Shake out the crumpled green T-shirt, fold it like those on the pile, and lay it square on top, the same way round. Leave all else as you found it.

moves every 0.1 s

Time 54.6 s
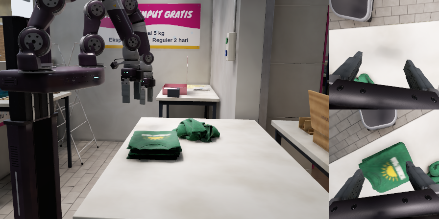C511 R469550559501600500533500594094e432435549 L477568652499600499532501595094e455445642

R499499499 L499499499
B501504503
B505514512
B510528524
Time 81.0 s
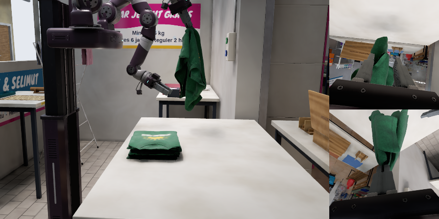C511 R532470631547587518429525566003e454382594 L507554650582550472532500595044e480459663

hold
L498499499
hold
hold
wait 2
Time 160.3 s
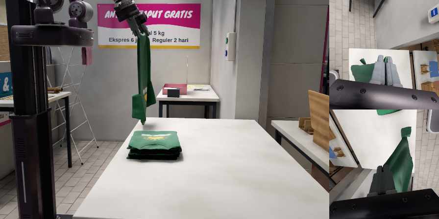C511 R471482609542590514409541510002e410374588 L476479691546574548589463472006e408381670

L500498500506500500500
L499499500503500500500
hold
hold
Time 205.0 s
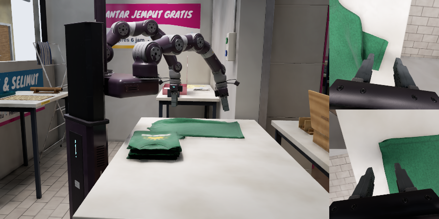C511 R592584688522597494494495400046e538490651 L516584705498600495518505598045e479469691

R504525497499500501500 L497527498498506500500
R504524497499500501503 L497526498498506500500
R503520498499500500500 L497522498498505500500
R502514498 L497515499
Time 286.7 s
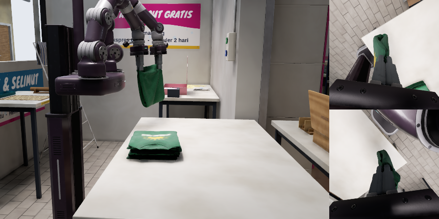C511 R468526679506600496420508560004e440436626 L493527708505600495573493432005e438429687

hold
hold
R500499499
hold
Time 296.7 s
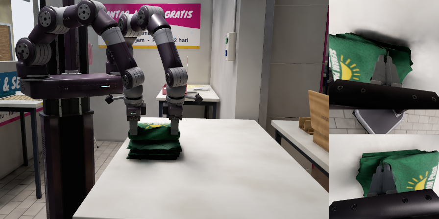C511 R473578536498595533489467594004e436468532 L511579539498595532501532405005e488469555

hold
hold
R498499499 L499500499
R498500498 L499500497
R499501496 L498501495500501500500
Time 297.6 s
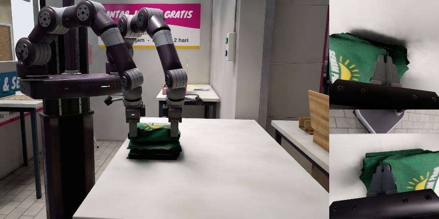C511 R472580534499595532490468594004e436469531 L510581536498595532499532405005e487472553

R499503496 L499503494500501500500
R499503497 L499503496
R499502498500501499500 L499502498
L499500499
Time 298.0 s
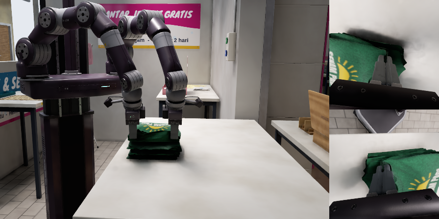C511 R473581532499595532491468594004e436470530 L511583534499595533498532405005e487474552

hold
hold
L499499500
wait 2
R499500497499500501512 L499500497499501500511
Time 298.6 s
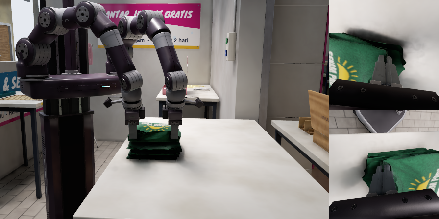C511 R473581532499595532492468594004e436470530 L510583533499595532498532405005e487474552

R499501494498500501524 L499500494498501499523
R499502493496500500500 L499500493496501499500
R499501493494500500512 L499500493494500500512
R499500494493500500500 L498500494493500500500
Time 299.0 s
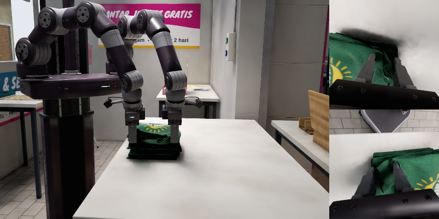C511 R473582529499596527492473596040e436470530 L510583531499596527497527404040e487473552

R500499494493500500510 L499499494493500500510
R500499494493500500500 L499499494493500500500
R500499494492500499510 L499498494493500499510
R500498495493500499500 L499498494493500499500
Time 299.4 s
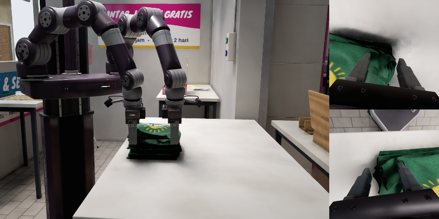C511 R473582527499598517492483598060e436469532 L511583528500598518497518402060e487471554

R499498495495500500505 L498498495494500500505
R499498496496500500500 L499498496496500500500
R499499497497500500500 L499499497497500500500
R499498498 L499498498
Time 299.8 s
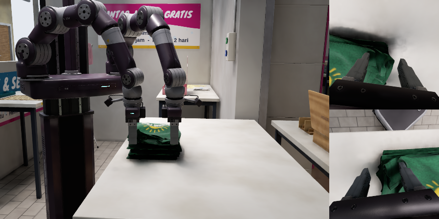C511 R473582525499599511492489599065e436468533 L510583526500599511498511401065e487470555

R499497499 L499496500
R499494499 L499494499
R499491498 L499491498
R499488496499500500500 L498488496499500500500
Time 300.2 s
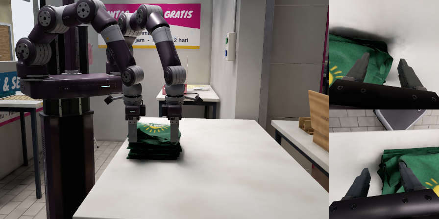C511 R473579524499599511492489599065e435466533 L510580525500599510497510401065e486468555

R499486496498500500500 L498485496498500500500
R499483496497500500500 L499483496498500500500
R499480496497499500500 L499480496498500500500
R499478496498499500500 L498478497498500500500
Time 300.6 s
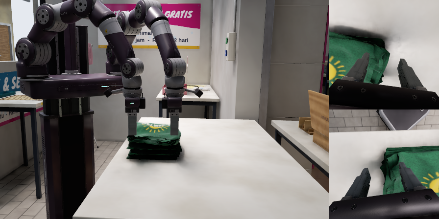C511 R473573522499600507492492599065e433461534 L510574523500600508497508400065e485463557

R499476497498500500500 L499475498497500500500
R499475499496500500500 L499474499497500500500
R499475500495500500500 L499475500496500500500
R499477501496500500500 L499478501496500500500
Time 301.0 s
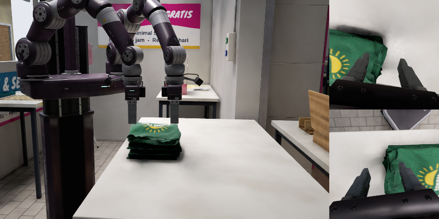C511 R473561521500600502491498600065e429454536 L510563522500600502497502400065e483456562

R499481501 L499482502
R499487501499500500500 L499487501499500500500
R499492500 L499491500
hold
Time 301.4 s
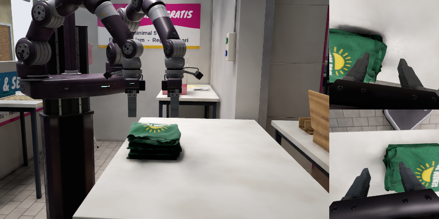C511 R473557522500600500492500600065e427451538 L510558523500600500497500400065e481452564

hold
hold
R497494503499500500500 L497494503
R495489506498500499500 L494488506498500499500
R492482510497500498500 L492482510497500498500
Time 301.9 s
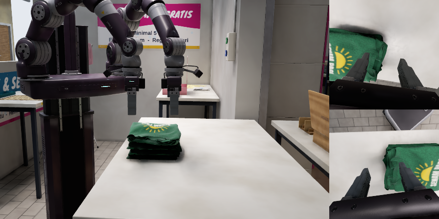C511 R473555522500600499492501600065e425449539 L510557523500600500497500400065e480450566

R490478512496500497500 L490478512497500497500
R490475513496500497500 L489475513496500497500
R490476513497500498500 L489476513496500497500
R491476512497500498500 L490476513497500498500
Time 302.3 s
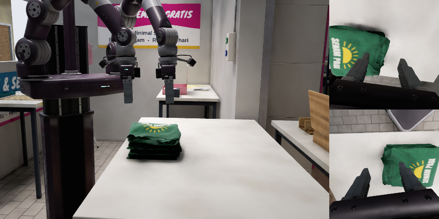C511 R469546527504600494492506599065e417441545 L506548528505600494497494400065e474441575

R491476512496500498500 L491475512497500498500
R490476512496500498500 L491475512497500497500
R490476513496500498500 L490476513497500497500
R491480511497500498500 L491481511497500498500
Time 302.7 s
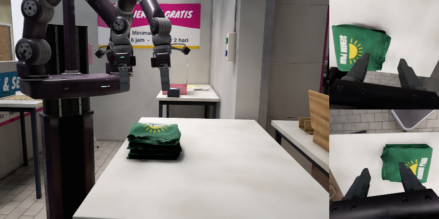C511 R466536532508599488492512599065e408434550 L503538533509599489497489401065e467434585

R494486507498500498500 L493486508498500499500
R497492503 L497492504
hold
hold
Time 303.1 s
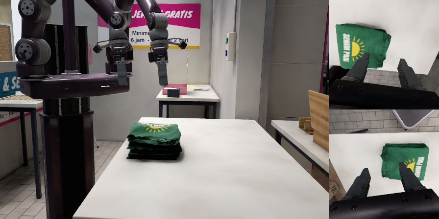C511 R464531535510598486493515599065e404432552 L501533536510598486497486401065e465432589

L499500500
hold
hold
hold
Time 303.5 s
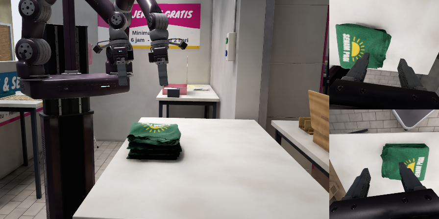C511 R464531535510599486492515599065e404432551 L501533536510599486497487401065e465432588

hold
hold
hold
hold
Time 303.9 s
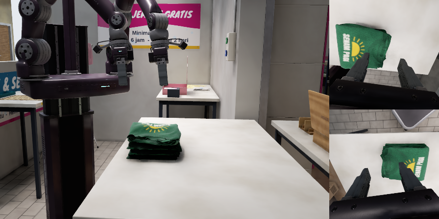C511 R464532535510599486492515599065e404432551 L501533536510599486497487401065e465432588

done
